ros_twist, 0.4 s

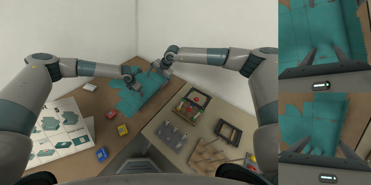R 681 -139 91, 21 22 -95, -65 -69 -30, 128. L 636 -11 18, 25 -25 -93, -72 -70 0, 74. Base. Head -2 50. Camera 132 -3 617, 64 -2 -77, -4 -100 0

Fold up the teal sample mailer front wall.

right_twist: {linear: {x: -0.014, y: -0.014, z: -0.004}, angular: {x: 0.00, y: 0.00, z: 0.00}}
right_gripper: {position: 0.128}
left_twist: {linear: {x: 0.000, y: 0.000, z: 0.000}, angular: {x: 0.00, y: 0.00, z: 0.00}}
left_gripper: {position: 0.075}
cmd_vel: {linear: {x: 0.000, y: 0.000}, angular: {z: 0.000}}
head: {pan: 0.00, tilt: 0.00}
